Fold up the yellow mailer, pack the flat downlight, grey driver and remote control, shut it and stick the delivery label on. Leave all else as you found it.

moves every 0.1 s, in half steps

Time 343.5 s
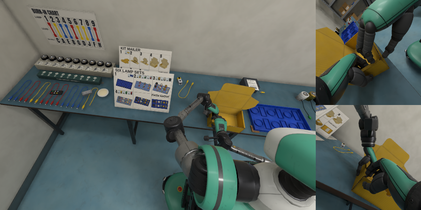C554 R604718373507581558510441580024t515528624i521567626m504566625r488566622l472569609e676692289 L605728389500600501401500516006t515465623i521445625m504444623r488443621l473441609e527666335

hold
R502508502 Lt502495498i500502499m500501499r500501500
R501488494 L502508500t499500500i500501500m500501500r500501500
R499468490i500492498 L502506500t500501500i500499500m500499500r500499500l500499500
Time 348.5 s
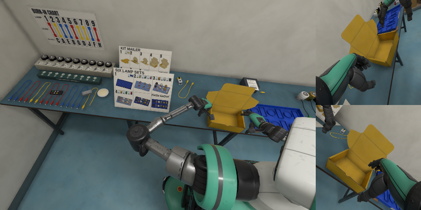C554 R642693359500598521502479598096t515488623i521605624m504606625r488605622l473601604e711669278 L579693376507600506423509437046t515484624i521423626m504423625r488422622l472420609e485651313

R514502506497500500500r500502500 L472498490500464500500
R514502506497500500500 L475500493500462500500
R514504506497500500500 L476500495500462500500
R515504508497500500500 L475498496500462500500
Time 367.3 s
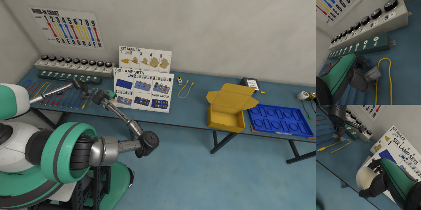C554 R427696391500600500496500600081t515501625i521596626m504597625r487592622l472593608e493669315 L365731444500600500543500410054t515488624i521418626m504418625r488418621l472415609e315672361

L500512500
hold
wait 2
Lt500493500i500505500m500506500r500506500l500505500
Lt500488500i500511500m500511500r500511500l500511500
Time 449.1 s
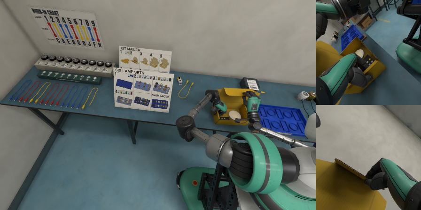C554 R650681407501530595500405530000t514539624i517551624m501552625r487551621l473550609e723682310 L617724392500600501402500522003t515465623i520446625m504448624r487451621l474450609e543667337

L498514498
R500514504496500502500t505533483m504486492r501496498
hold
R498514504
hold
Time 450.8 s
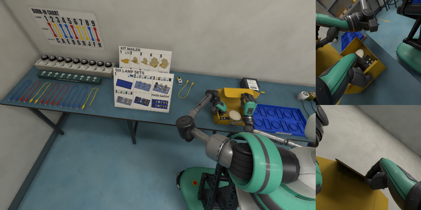C554 R650686408500509600500400509000t514539624i517552624m502555625r486552622l473550609e718684312 L617724392500600501402500522003t515465623i520446625m504448624r487451621l474450609e543667337

hold
R500502504500500500500i503483492m503483492r501496498
hold
hold
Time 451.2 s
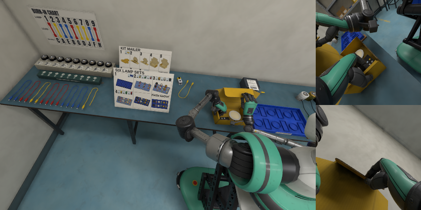C554 R650685408501507600499400507000t514540624i518552624m504553625r486552621l473550609e718684312 L617724392500600501402500522003t515465623i520446625m504448624r488451621l474450609e542667337

hold
hold
R500502502500500500500
hold
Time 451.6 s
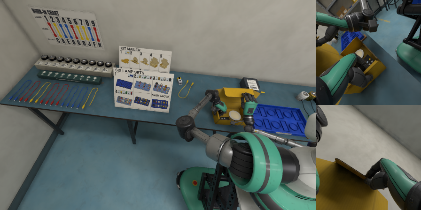C554 R650684407501506600499400506000t514540624i518552624m504552625r486552621l473550609e718684312 L617724392500600501402500522003t515465623i520446625m504448624r487451621l474450609e542667337

R500504504
hold
R500500502500500500500
hold
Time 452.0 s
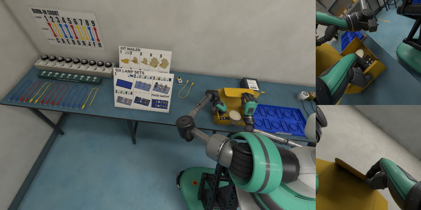C554 R650684407501506600499400506000t514540624i518552624m504552625r486552621l473550609e719684312 L617724392500600501402500522003t515465623i520446625m504448624r488451621l474450609e542667337

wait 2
Rt502530484i502485493m501487493r501497499
Rt501515494i501492497m500494497r500499499
Rt501500500i501500500m501500500r499500500
Rt500499500i501501500m501501500r500501500l500501500
R500506504t500499500i500502500m500501500r500502500l500502500
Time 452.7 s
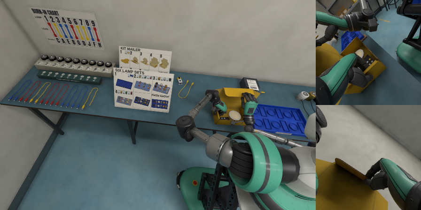C554 R650684407500506600499400506002t514537624i518554625m504554626r486553621l473550609e719684312 L617724392500600501402500522003t515465623i520446625m504448624r488451621l474450609e542667337

Rt500499500i499502500m500502500r500502500l500503500
Rt500497500i499502500m500503500r500503500l500504500
Rt500492500i501510500m500511500r499513501l500512500
Rt501487500i501517500m500513499r501516500l499517501
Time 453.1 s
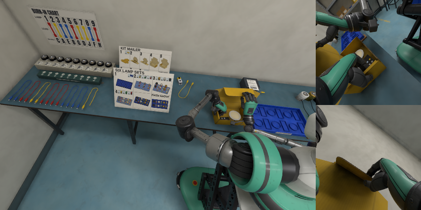C554 R650684407501506600499400506016t514532624i518562625m504563626r485563622l473560609e719684312 L617724392500600501402500522003t515465623i520446625m504448624r488451621l474450609e542667337

Rt501489500i503518499m500516498r502513499l500516500
Ri504513499m501513498r502506499l500511500
Rt500497500i502501501m500507499l500507499
Ri501495501m500498501
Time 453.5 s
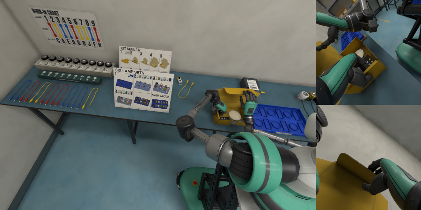C554 R650684407501506600499400506038t515523624i521575625m504577624r487573621l473576609e719684312 L617724392500600501402500522003t515465623i520446625m504448624r488451621l474450609e542667337

Rm500494501r500499501l500501500
Ri500497500m500495501r500498501l500498500
hold
Ri500497500m500498500r500498500l500498500 Lt498466484m501506497
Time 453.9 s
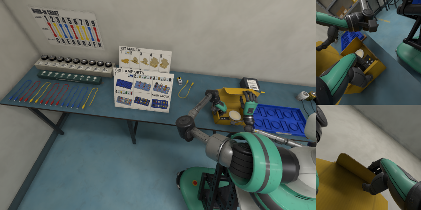C554 R650684407501506600499400506035t515523624i521572625m504572626r487572622l473574609e719684312 L617724392500600501402500522003t515465623i520446625m504448624r488451621l474450609e542667337

Rr500498499
R500506498492500501500
R499510494482500502500m500498500
R505506485476500500500
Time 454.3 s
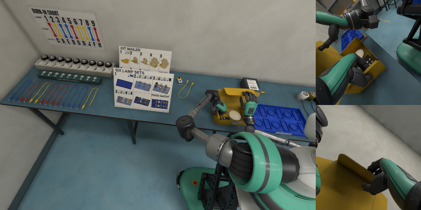C554 R650685406501514599500401514034t515523624i521571626m504572626r487571622l473574609e720684311 L617724392500600501402500522003t515465624i520446625m504448624r488451621l474450609e542667337

R508494477474500501500m499498499
R513486471474500501500i499498500
R515486464476500500500r500501500
R518488460478500500500
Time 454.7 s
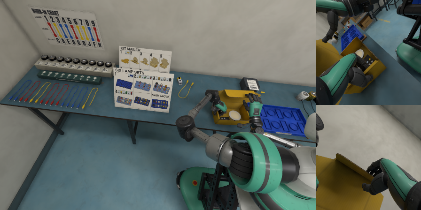C554 R652684400500530595500405530033t515523624i521571626m503571625r487571621l473574609e727683305 L617724392500600501402500522003t515465624i520446625m504448624r488451621l474450609e542667337

R518490460476500500500i500498499
R523496472476500500500m501499500
R527504487476500500500
R532512499474500501500i500501500m501500500e531478493
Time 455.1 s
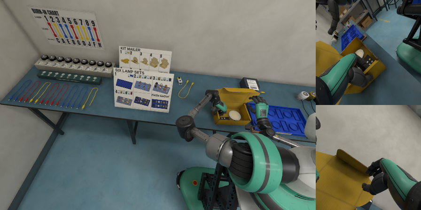C554 R658684393500549587500413549032t515523624i521569625m504570625r487572621l473574609e733681300 L617724392500600501402500522003t515465624i520446625m504448624r488451621l474450609e542667337

R532514503474500501500
R532514503474500501500m500501500
R532514503474500499500 L496514498
R534516503472500499500
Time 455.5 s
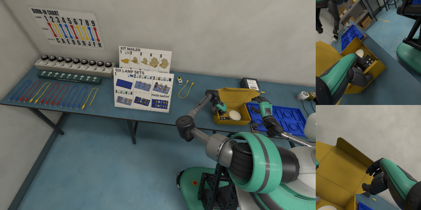C554 R665688393500565576500424565033t515523624i521570625m504571625r487572621l473574609e740676299 L617724392500600501402500522003t515465624i520446625m504448624r488451621l474450609e542667337

R534516503472500501500
R532518503474500501500
R532516503474500499500
R532514503474500499500
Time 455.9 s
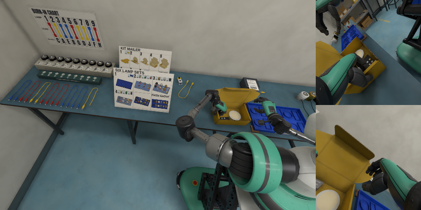C554 R672692393500578562500438578033t515523624i521570625m504571625r487572621l473574609e745670298 L617724392500600501402500522003t515465624i520446625m504448624r488451621l474450609e542667337

R532512503474500501500
R524510502480500500500
R512504501
hold
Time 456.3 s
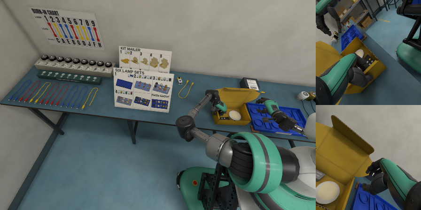C554 R676694392500585553500447585033t515523624i521570625m504571625r487572621l473574609e748666298 L617724392500600501402500522003t515465624i520446625m504448624r488451621l474450609e542667337

hold
R500502502498500500500t500499500i500501500m500501500l500501500 Lt499467485i499525487m500505498
R509502505492500503500i500502500r500501500 Lt499484494i500512495m500503499r500502499
R517504508486500505500e511478505 Lt500501500i501500500m501500500r500499500
R521504510484500506500 Li500499500m500499500l500499500
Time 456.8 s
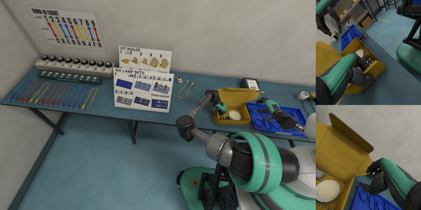C554 R678694393498587549501451587035t515522624i521572625m504572625r487572621l473574609e749664298 L617724392500600501402500522005t516466624i521445625m504448625r487451621l474450609e542667337

R521504510482498506500 L496506498t499501500i499498500m500498500r500498500l500498500
R521504510482498506500 L498476498t499501500i499499500m500498500r500498500l500497500
R521502508484498506500 L498446500t500503500i500498500m500497500r500497500l500496500
R521502508484498506500 L498434500500496500500t500508500i500491500m500489500r500489500l499487500
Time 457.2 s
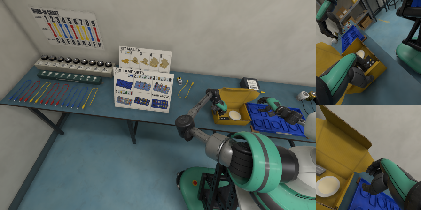C554 R682696394495592539501461592036t515522624i521572625m504572625r487573621l473574609e751660298 L617722392500600501403500522010t515468624i520442625m504445625r487449621l474447609e541666337

R523504506484500506500 L494440501500492500500t500511500i500485499m500485500r500484500l499485501
R523504506484500506500 L486458501500482500500t500508500i500489500m500487500l499484500
R523504508482498506500 L478476502498472500500r500489500l500490500
R521504508482498506500 L472486503498466498500t500501500l500494500
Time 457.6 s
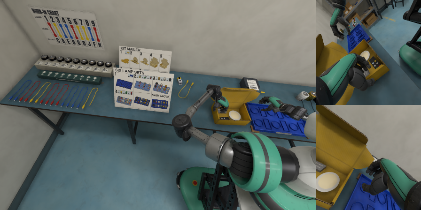C554 R687697395490596526502474597036t515522624i521572625m504572625r487573621l473574609e753656299 L614710392500600501400500510035t515478624i520429625m504429625r487432621l473428609e536663335

R519504508484498506500 L472488505500464498500
R519504508484500506500 L474486503500464500500
R521504508484500506500 L474486503500464500500
R523504508482498506500 L474486505500464500500
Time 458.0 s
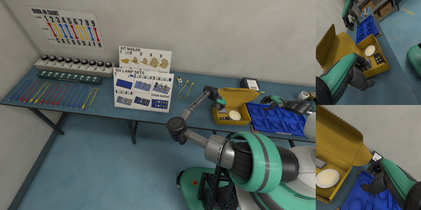C554 R691698397486598515502486599036t515522624i521572625m504572625r487573621l473574609e753654300 L609707393500600500401500483035t515479624i520429625m504429625r487428621l473426609e529660330

R521504508484498506500 L474488505498466500500
R515502509489498509500 L474486505498466500500
R509500511493498515500 L476486504500464500500e474478480
R509498513496498517500 L476486502500464500500
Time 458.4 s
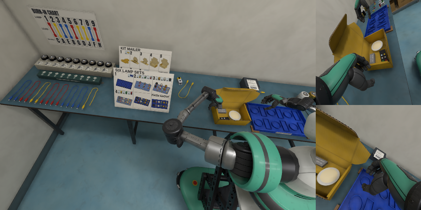C554 R694699398478597505501495600036t515522624i521572625m504572625r487573621l473574609e753653301 L603705394500600500409500458035t515479624i520429625m504429625r487428621l473426609e524657325

R510498515496498517500 L476486502500466500500
R510498515496500517500 L479490508495468494500
R510500515498500516500 L481492514493470489500
R508500515498498516500 L485494515490470485500
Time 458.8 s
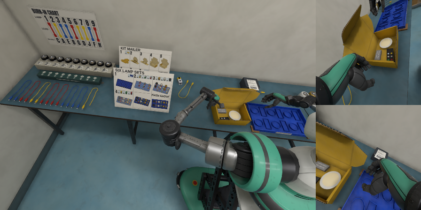C554 R696698402467594503501497600036t515522624i521572625m504572625r487573621l473574609e753653301 L599702396505600497422502438035t515479624i520429625m504429625r487428621l473426609e520654322

R507500513496498517500 L487496515488470483500
R507500513496498517500 L488496517488472483500
R508500515498498518500 L486496517490472483500
R508500515498500518500 L487496515490472483500
